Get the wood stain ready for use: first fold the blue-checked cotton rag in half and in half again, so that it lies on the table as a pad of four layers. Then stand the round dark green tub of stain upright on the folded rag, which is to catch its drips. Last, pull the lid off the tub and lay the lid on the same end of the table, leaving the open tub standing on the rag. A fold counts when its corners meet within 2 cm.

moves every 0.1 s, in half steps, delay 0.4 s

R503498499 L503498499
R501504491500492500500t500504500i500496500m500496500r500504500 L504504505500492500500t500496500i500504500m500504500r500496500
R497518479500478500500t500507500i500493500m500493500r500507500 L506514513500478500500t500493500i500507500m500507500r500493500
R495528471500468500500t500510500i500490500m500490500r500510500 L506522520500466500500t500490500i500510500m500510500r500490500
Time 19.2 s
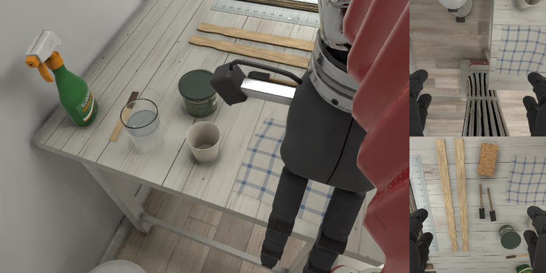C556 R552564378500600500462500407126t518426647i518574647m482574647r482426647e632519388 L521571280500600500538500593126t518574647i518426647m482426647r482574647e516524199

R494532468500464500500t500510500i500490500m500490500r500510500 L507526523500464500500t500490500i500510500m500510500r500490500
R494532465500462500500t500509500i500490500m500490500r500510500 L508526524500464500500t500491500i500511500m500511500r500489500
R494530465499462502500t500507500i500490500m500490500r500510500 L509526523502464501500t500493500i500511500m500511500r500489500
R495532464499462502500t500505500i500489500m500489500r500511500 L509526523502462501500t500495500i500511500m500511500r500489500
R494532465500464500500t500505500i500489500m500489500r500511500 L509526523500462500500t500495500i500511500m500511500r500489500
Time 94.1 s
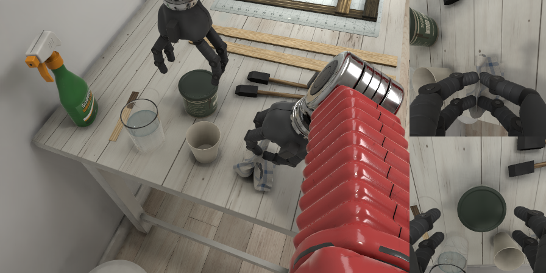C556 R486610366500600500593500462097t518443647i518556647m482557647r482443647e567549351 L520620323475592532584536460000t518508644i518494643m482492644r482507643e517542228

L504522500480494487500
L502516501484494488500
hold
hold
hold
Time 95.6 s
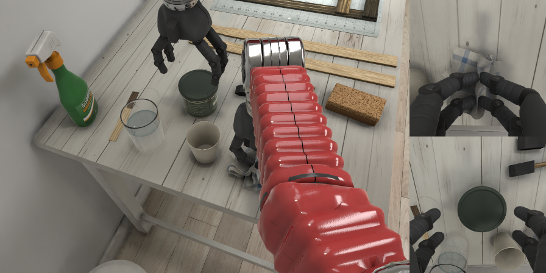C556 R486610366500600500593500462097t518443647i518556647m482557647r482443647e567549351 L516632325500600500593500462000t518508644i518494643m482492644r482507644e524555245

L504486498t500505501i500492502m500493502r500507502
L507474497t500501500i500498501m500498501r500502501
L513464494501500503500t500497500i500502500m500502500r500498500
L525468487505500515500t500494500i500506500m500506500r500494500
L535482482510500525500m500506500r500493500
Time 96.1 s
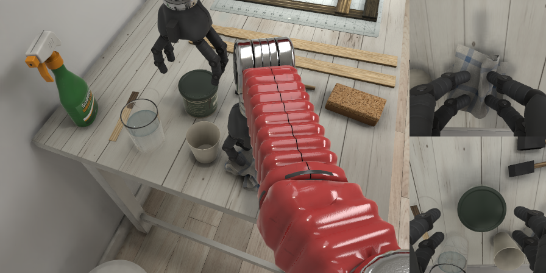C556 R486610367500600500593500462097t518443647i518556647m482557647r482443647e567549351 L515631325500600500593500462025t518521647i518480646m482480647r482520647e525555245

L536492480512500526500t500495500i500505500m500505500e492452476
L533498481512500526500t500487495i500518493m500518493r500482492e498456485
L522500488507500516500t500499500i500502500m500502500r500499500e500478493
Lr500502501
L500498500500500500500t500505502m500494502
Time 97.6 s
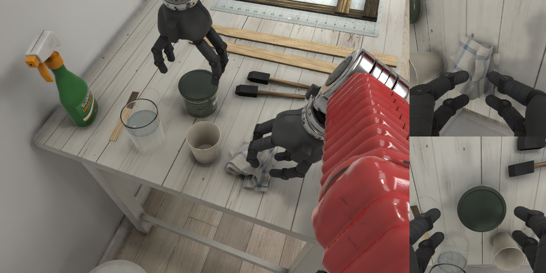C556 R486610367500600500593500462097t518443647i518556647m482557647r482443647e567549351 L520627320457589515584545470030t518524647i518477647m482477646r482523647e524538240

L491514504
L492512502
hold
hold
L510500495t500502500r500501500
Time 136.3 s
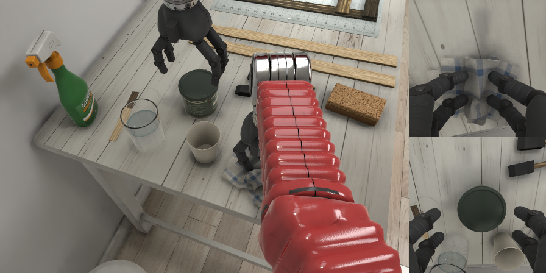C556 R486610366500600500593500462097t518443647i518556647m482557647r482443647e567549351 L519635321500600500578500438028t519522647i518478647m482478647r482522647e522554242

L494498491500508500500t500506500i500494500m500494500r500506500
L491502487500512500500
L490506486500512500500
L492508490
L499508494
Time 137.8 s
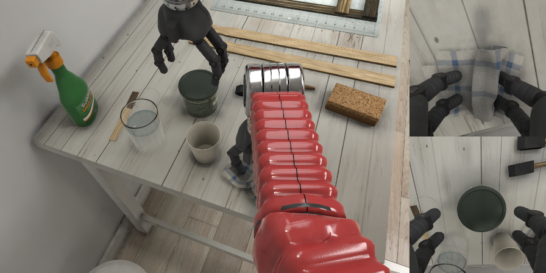C556 R486610366500600500593500462097t518443647i518556647m482557647r482443647e567549350 L518637319500600501574501433045t519531647i518470646m482470647r482529646e521556240

L515504502500494500500t500507499i500493500m500493500r500510500
L515504502500494500500t500502500m500495500r500508500
L513504501500492500500t500504500i500492500m500492500r500511500
L513504501500492500500t500501500i500493500r500510500
L515502502500492500500t500505500i500491500m500492500r500512500
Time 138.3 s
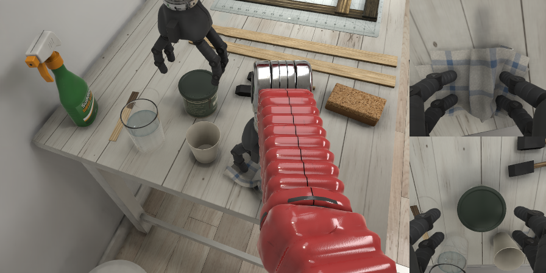C556 R486610366500600500593500462097t518443647i518556647m482557647r482443647e567549350 L521637320500600500579500438058t519537647i518463646m482463646r482535647e522555241

L515502502500494500500t500503500i500494500m500495500r500508500
L515502502500494500500t500505500i500492500m500494500r500508500
L515502502501492498500i500495500
L515502502501492498500t500507500i500493500m500494500r500507500
L512502503500492500500t500504500i500496500m500496500r500504500
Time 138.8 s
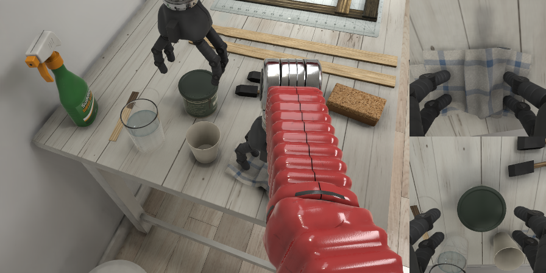C556 R486610366500600500593500462097t518443647i518556647m482557647r482443647e567549350 L524637320500600500582500443073t519543646i518453646m482453646r482548646e522555242

L514502504500492500500t500506500i500494500m500495500r500505500
L515502502500494500500t500503500i500496500r500503500
L513502501500494500500t500506500i500494500m500494500r500505500
L513502501500492500500i500497500m500497500r500503500
L515502502500492500500t500508500i500495500m500495500r500505500
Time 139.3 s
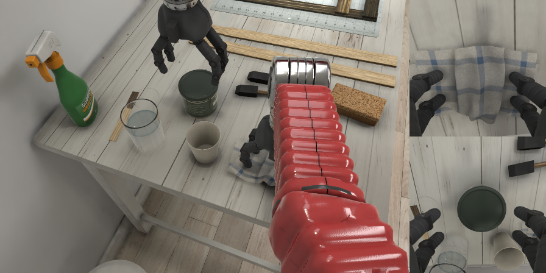C556 R486610366500600500593500462097t518443647i518556647m482557647r482443647e567549350 L527637321500600500586500449088t519550646i518445646m482446646r482556646e523555243

L514502504500494500500t500508500i500496500m500496500r500504500
L511500502500496500500
Li500499500m500499500r500501500
Lt500499500i500502501m500502501r500498501
Lt500490501i500513502m500513502r500487502
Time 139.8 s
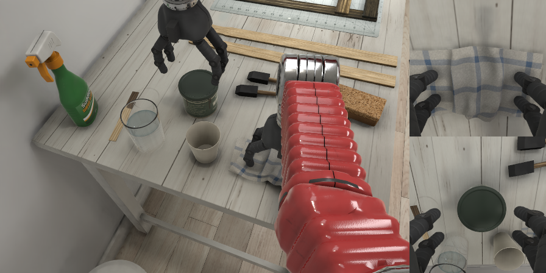C556 R486610366500600500593500462097t518443647i518556647m482557647r482443647e567549350 L530637322500600500589500455104t519558646i518438646m482438646r482562646e524555244

Lt500486501i500518502m500519502r500481502
L499502497t500491501i500513502m500513502r500487502
L498504496t500504500i500499500m500499500r500501500
L496506495t500512499i500489499m500488499r500511499
L496506495t500507499i500491499m500491499r500508499
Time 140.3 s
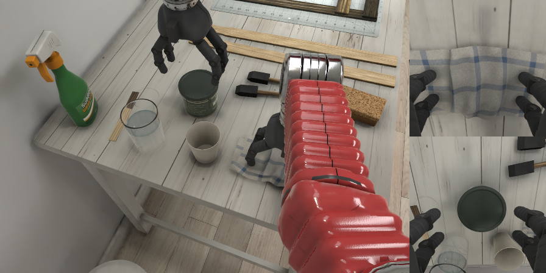C556 R486610366500600500593500462097t518443647i518556647m482557647r482443647e567549350 L530637322500600500590500456099t519557647i518442647m482442647r482559647e524554244

L496504495t500506499i500490498m500489498r500510499
L498504496t500499500i500496499m500496499r500503500
L496502495t500503500i500494499m500494499r500505499
L496502495t500499500i500498500m500499500r500501500
L496502495t500504500i500495500m500496500r500504500
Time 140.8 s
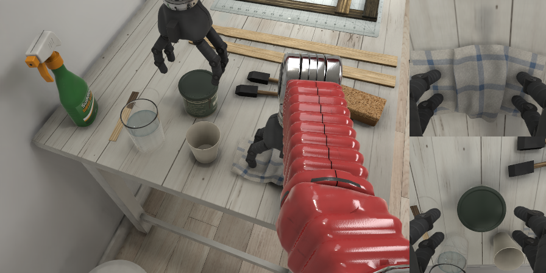C556 R486610366500600500593500462097t518443647i518556647m482557647r482443647e567549350 L529637322500600500590500456103t519560647i518441647m482441647r482560647e523554243

L496500495i500497500m500498500r500502500
L496500495t500507500i500494500m500495500r500505500
L496500495t500509499i500492499m500492499r500507499
Lt499510498i500491499m500492499r500508499
Lm500494499r500504500
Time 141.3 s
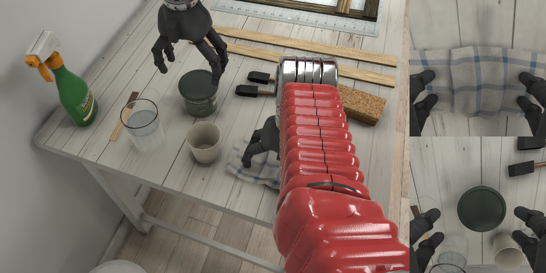C556 R486610366500600500593500462097t518443647i518556647m482557647r482443647e567549350 L528637321500600500590500456113t519563647i518434646m482434646r482566646e523555242

Lt500504499m500497500r500500501
Lt500501500i500500501m500499500r500498501
Lt500497502i500502501m500502501r500497501
Lt500496502i500503501m500504501r500497501
Lt500493503i500508504m500509504r500492503
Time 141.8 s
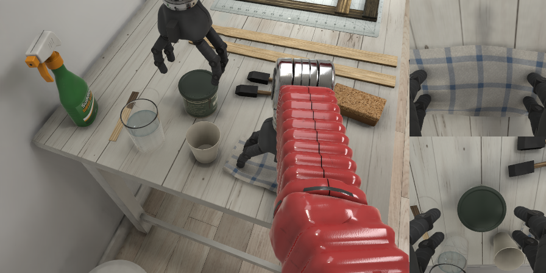C556 R486610366500600500593500462097t518443647i518556647m482557647r482443647e567549351 L527637320500600500590500456126t518574645i518424645m482425645r482574646e522555242

Lt500487504i500518506m500518506r500483505
Lt500481504i500527506m500527506r500473505
Lt500482503i500529505m500527504r500473504
Li500520502m500519502r500480502
L501508498t500498499i500506500m500506500r500493500
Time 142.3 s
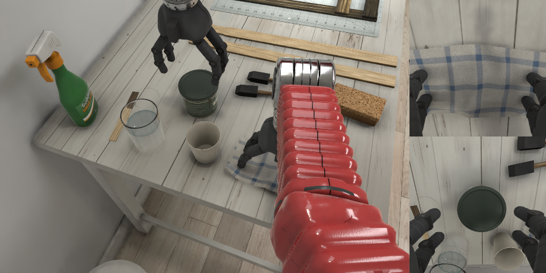C556 R486610366500600500593500462097t518443647i518556647m482557647r482443647e567549351 L527637320500600500590500456124t518569648i518429648m482431648r482568648e523554242

L501502498t500503498i500497498m500496498r500502499
L501494498t500505498i500495498r500504499
L501482498t500507499i500491498m500490498r500509499
L503474499t500507498i500490497m500489497r500511497
L501474503t500507498i500490497m500489497r500511497
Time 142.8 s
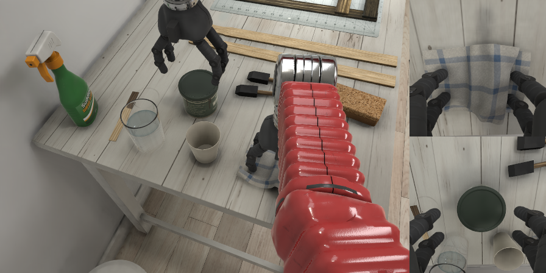C556 R486610366500600500593500462097t518443647i518556647m482557647r482443647e567549350 L527636321500600500590500456087t518554650i518450651m482451651r482549651e523554242

L498480503i500493497r500508497
hold
Lm500498499
Lt500494500i500501500m500500499r500500499
Lt500490500i500504500m500504500r500496500
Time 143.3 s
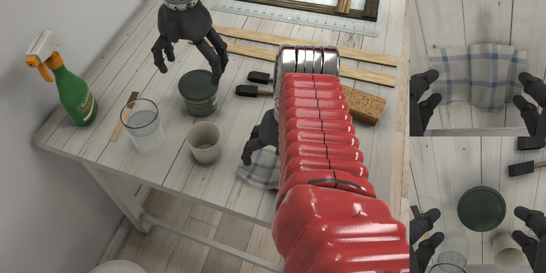C556 R486610367500600500593500462097t518443647i518556647m482557647r482443647e567549351 L527631321500600500590500456110t518563647i518438647m482438647r482562648e522551242

Lt500488500i500508500m500507500r500492500
Lt500492500i500510500m500510500r500490500
Lt500495500i500511500m500511500r500489500
Lt500497500i500511500m500511500r500489500
Lt500497500i500512500m500511500r500489500
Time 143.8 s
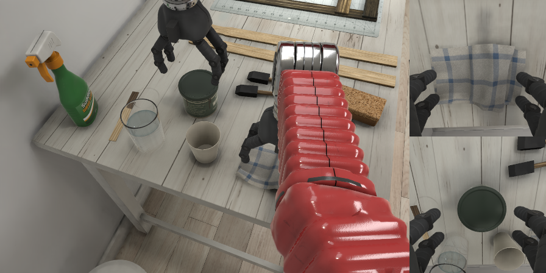C556 R486610366500600500593500462097t518443647i518556647m482557647r482443647e567549351 L527631321500600500590500456099t518555647i518440647m482440647r482560647e522551242

Lt500495500i500511500m500511500r500489500
Lt500494500i500505500m500505500r500495500
Lt500493500i500504500m500505500r500495500
Lt500502500i500504500m500504500r500495500
Lt500489498i500522496m500523496r500477496
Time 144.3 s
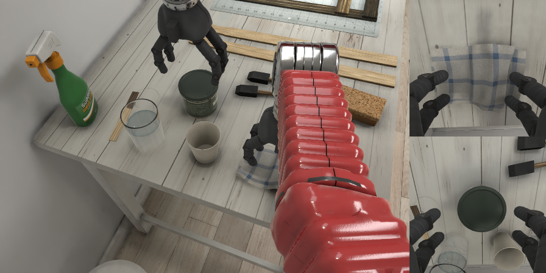C556 R486610367500600500593500462097t518443647i518556647m482557647r482443647e567549351 L527631321500600500590500456075t518548647i518457647m482456647r482544646e522551242

Lt500498500i500501500m500501500r500499500
Lt500496500
hold
hold
Lt500499500i500502500m500502500r500498500
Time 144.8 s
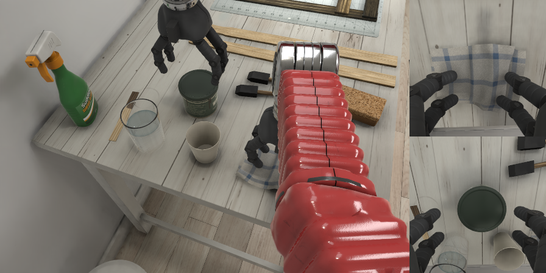C556 R486610367500600500593500462097t518443647i518556647m482557647r482443647e567549351 L527631321500600500590500456051t518538646i518471645m482472645r482528645e522551242

Lt500495500i500506500m500506500r500494500
Lt500492500i500510500m500510500r500490500
Lt500490500i500505500m500505500r500495500
Lt500495500i500505500m500505500r500495500
Lt500495500i500504500m500504500r500496500
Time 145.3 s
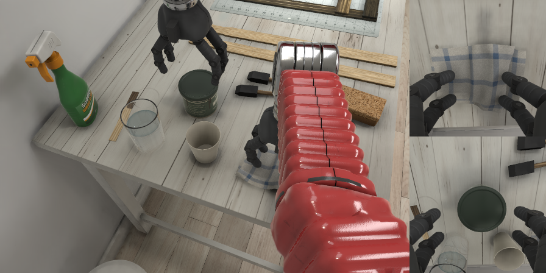C556 R486610366500600500593500462097t518443647i518556647m482557647r482443647e567549351 L527631321500600500590500456058t518538647i518464647m482464647r482536646e522551242

Lt500493498i500512497m500512497r500488497
Lt500499500i500501500m500501500r500499500
Lt500496499i500505499m500506499r500495499
Lt500501501i500497501m500497501r500503501
Lr500502501
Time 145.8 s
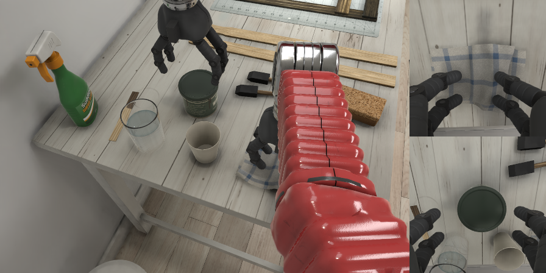C556 R486610366500600500593500462097t518443647i518556647m482557647r482443647e567549351 L527631321500600500590500456037t518527646i518474646m482474646r482526646e522551242

Lt500502501
hold
L503496499t500502500i500498500m500498500r500502500
L508492495500498500500t500505500i500495501m500495501r500505500
L512488489500494500500t500501500i500499501m500499501r500501500
L514490485500492500500t500503500i500496500m500496500r500503500
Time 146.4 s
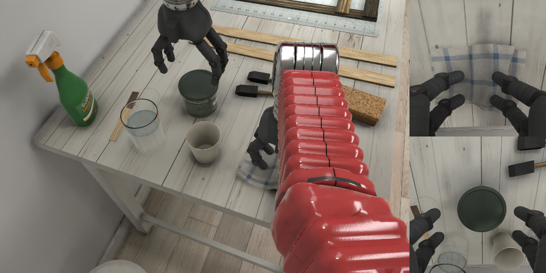C556 R486610366500600500593500462097t518443647i518556647m482557647r482443647e567549351 L527631321500600500590500456036t518526647i518474646m482474646r482526647e522551242

L513494487500494500500t500501500i500499500m500499500r500501500
L510498492500496500500t500505500i500495500m500495500r500505500
Lt500507500i500493500m500493500r500508500
Lt500510500i500490500m500490500r500510500
Lt500511500i500488500m500488500r500511500
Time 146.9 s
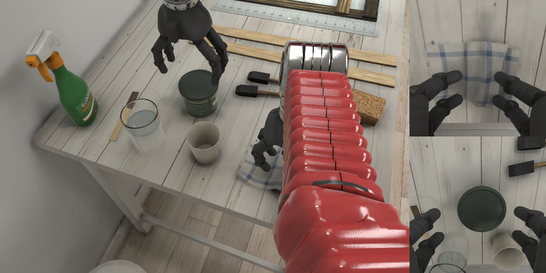C556 R486610366500600500593500462097t518443647i518556647m482557647r482443647e567549351 L529630319500600500592500460044t518530647i518470647m482470647r482530647e521550240

Lt500511500i500488500m500488500r500512500
Lt500509500i500490500m500490500r500510500
Lr500507500
hold
hold
